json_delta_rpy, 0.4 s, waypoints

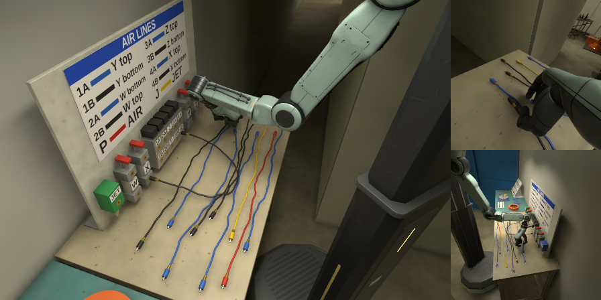R 573 112 48, 39 -9 -92, -45 -89 -11, 10, tips 22 36 129, 23 78 131, 8 53 89, -13 49 79. Base. Camera -316 602 762, 66 -36 -66, -48 -88 0

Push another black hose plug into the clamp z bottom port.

{"arm": {"position": {"x": 25.0, "y": -27.1, "z": -28.1}, "rotation": {"roll": 0.9, "pitch": 2.0, "yaw": -9.9}, "thumb": {"thumb_x": 0.0, "thumb_y": -0.1, "thumb_z": 0.0}, "index": {"index_x": 0.0, "index_y": -0.2, "index_z": 0.0}, "middle": {"middle_x": 0.0, "middle_y": 0.1, "middle_z": 0.2}, "ring": {"ring_x": 0.0, "ring_y": 0.2, "ring_z": -0.8}}, "base": {"forward": 0.2, "left": 0.0, "turn_left": 0.0}}
